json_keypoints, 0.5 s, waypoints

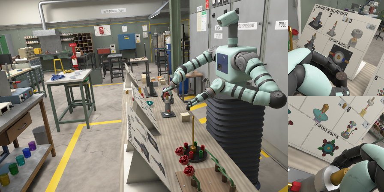R 492 2 123, 0 1 -100, 92 -40 -1, 39, tips 13 12 104, 20 63 105, 5 64 105. L 411 329 200, 69 -42 -58, -52 -85 0, 12, tips 12 -26 104, 19 -50 105, 4 -50 105. Base. Camera 715 1448 629, -3 -95 -30, -100 6 -8
{"right": {"points": [492.6, 0.7, 242.9, 465.1, 13.6, 123.2, 519.0, -9.9, 122.7], "thumb": [13.1, 11.8, 104.4], "index": [20.2, 62.9, 105.2], "middle": [4.8, 63.6, 105.3]}, "left": {"points": [328.1, 379.6, 269.9, 403.0, 315.4, 199.8, 419.4, 342.3, 199.8], "thumb": [11.9, -25.6, 104.4], "index": [19.3, -49.7, 104.7], "middle": [4.5, -49.7, 105.1]}, "base": [0.0, 0.0, 0.000]}

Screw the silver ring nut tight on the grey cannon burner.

{"right": {"points": [490.4, 3.9, 243.3, 473.3, 17.6, 123.3, 508.2, -9.3, 123.3], "thumb": [16.4, 32.8, 100.3], "index": [18.9, 50.3, 102.5], "middle": [4.7, 49.9, 101.3]}, "left": {"points": [327.6, 380.1, 270.2, 405.5, 320.6, 200.2, 416.0, 337.7, 200.2], "thumb": [12.3, -40.4, 99.7], "index": [18.4, -43.2, 102.3], "middle": [4.5, -40.7, 100.1]}, "base": [0.0, 0.2, 0.000]}
